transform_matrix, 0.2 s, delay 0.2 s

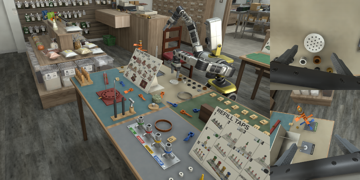R 367 -348 434, 37 -44 -82, -77 -64 0, 110. L 397 -39 83, 0 0 -100, -1 -100 0, 98. Base. Camera 1209 1438 817, -25 -84 -48, -96 28 0
right matrix: 0.521 -0.770 0.369 0.367 -0.633 -0.638 -0.438 -0.348 0.573 -0.005 -0.820 0.434; gripper: 0.110
left matrix: 1.000 -0.011 -0.003 0.397 -0.011 -1.000 0.002 -0.039 -0.003 -0.002 -1.000 0.083; gripper: 0.098
base: 0.000 0.000 0.000

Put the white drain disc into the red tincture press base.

left matrix: 1.000 -0.011 -0.003 0.400 -0.011 -1.000 0.001 -0.036 -0.003 -0.001 -1.000 0.049
